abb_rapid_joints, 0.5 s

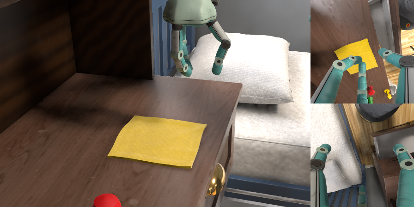R joints 98 5 -88 93 -119 113 141, 449 58 949, 0 0 -100, 0 100 0, 142, tips 0 -82 147, 71 41 147, -71 41 147. L joints 88 -2 78 96 44 129 95, 425 505 934, -1 -1 -100, -58 -82 1, 29, tips 0 49 147, 8 -4 146, -8 -4 146. Torso joints 296. Camera -243 906 1244, 81 -39 -44, -45 -89 -3
T_ROB_R: MoveAbsJ [97.9,5.1,-87.9,92.6,-119.2,112.9,140.7], vmax, fine, tool0;
T_ROB_R: g_MoveTo 142.1;
T_ROB_R: Set_thumb [0.0,-81.8,146.7];
T_ROB_R: Set_index [70.7,40.8,146.8];
T_ROB_R: Set_middle [-70.7,40.8,146.8];
T_ROB_L: MoveAbsJ [88.1,-2.2,77.6,95.6,44.2,128.8,95.3], vmax, fine, tool0;
T_ROB_L: g_MoveTo 28.5;
T_ROB_L: Set_thumb [0.0,48.9,146.8];
T_ROB_L: Set_index [7.8,-4.3,146.5];
T_ROB_L: Set_middle [-7.8,-4.4,146.5];
Set_torso [295.5];

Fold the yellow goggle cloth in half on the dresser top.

T_ROB_R: MoveAbsJ [97.7,5.1,-88.0,92.6,-119.3,112.8,140.8], vmax, fine, tool0;
T_ROB_L: MoveAbsJ [88.5,-1.2,85.9,87.5,53.0,114.7,61.6], vmax, fine, tool0;
T_ROB_L: g_MoveTo 28.1;
T_ROB_L: Set_index [7.3,-4.2,146.2];
T_ROB_L: Set_middle [-7.3,-4.2,146.2];
Set_torso [297.2];
